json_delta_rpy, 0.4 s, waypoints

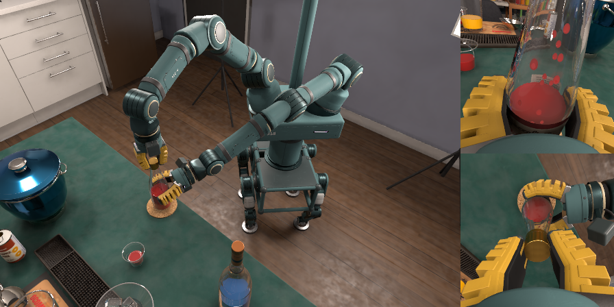R 530 -548 210, 0 0 -100, -38 92 0, 22. L 534 -554 77, 43 -89 -18, -90 -43 -1, 54. Camera 1189 -386 869, -71 7 -70, 8 100 2

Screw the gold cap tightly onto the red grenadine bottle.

{"right": {"rotation": {"roll": 0.0, "pitch": 0.0, "yaw": -0.5}, "grip": 0.65}, "left": {"position": {"x": 1.0, "y": -0.1, "z": 0.0}, "rotation": {"roll": 0.0, "pitch": 0.0, "yaw": 0.6}, "grip": 0.96}}
